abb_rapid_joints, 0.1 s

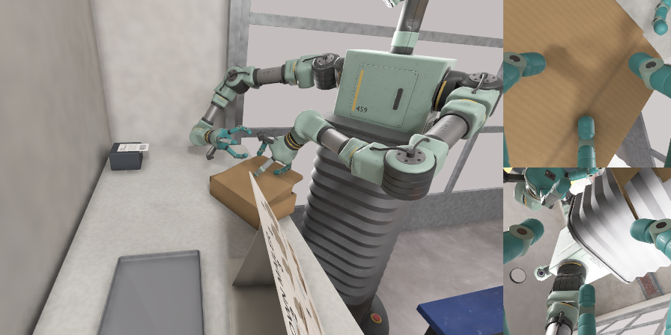R joints 55 75 -116 67 -47 139 -131, 252 -407 156, -8 99 13, -95 -4 -31, 85, tips 0 -51 147, 44 25 146, -44 25 147. L joints 70 -2 -92 108 -140 67 -13, 309 -246 140, -4 -63 -78, -28 -74 61, 81, tips 0 49 146, 42 -25 146, -41 -25 146. Torso joints 463. Base. Camera 988 261 549, -69 -57 -44, -67 74 8
T_ROB_R: MoveAbsJ [54.7,75.1,-116.3,67.2,-46.6,138.5,-130.9], vmax, fine, tool0;
T_ROB_R: g_MoveTo 85.1;
T_ROB_R: Set_thumb [0.0,-50.8,146.9];
T_ROB_R: Set_index [43.7,25.3,146.3];
T_ROB_R: Set_middle [-43.6,25.2,146.6];
T_ROB_L: MoveAbsJ [69.8,-1.6,-92.2,108.4,-140.2,67.4,-13.0], vmax, fine, tool0;
T_ROB_L: g_MoveTo 81.4;
T_ROB_L: Set_thumb [0.0,48.9,146.3];
T_ROB_L: Set_index [42.3,-24.6,146.2];
T_ROB_L: Set_middle [-41.3,-25.2,145.8];
Set_torso [463.2];
Set_base [0.0,0.0,0.0];

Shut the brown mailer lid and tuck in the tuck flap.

T_ROB_R: MoveAbsJ [54.6,75.0,-116.2,66.8,-47.2,139.4,-131.5], vmax, fine, tool0;
T_ROB_R: g_MoveTo 85.7;
T_ROB_R: Set_thumb [0.0,-51.1,146.9];
T_ROB_R: Set_index [43.9,25.6,146.3];
T_ROB_R: Set_middle [-43.9,25.4,146.6];
T_ROB_L: MoveAbsJ [68.4,-1.3,-94.7,111.9,-149.5,67.9,-9.2], vmax, fine, tool0;
T_ROB_L: g_MoveTo 77.1;
T_ROB_L: Set_thumb [0.0,49.9,146.7];
T_ROB_L: Set_index [42.4,-24.5,146.1];
T_ROB_L: Set_middle [-34.3,-24.4,145.8];
Set_base [0.1,0.1,0.0];
